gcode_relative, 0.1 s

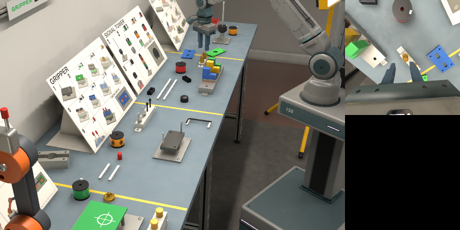R 132 -596 98, 0 1 -100, -9 -100 -1, 35. Base. Camera 1655 760 899, -60 -62 -50, -72 70 0

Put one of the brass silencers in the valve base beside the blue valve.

G91 G1 X-1.0 Y-2.4 Z-5.2 A0.0 B0.0 C0.3 S35.4
